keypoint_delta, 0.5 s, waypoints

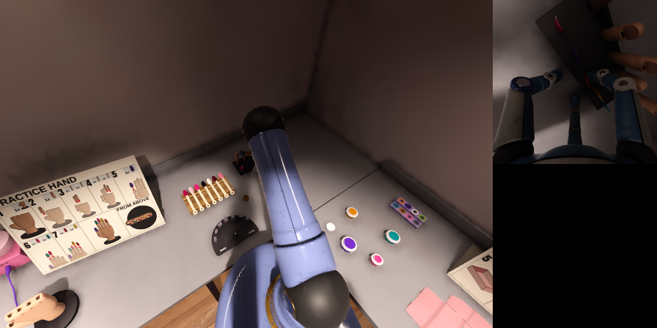R 58 811 644, -13 96 25, 55 -14 83, 43, tips 0 -30 147, 25 14 146, -26 15 146. Base. Head -11 51. Camera 834, 0 78 63, 100 0 0

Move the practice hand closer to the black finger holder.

R501501500508498511491502487t500500500i493496498m499500501 B500500500
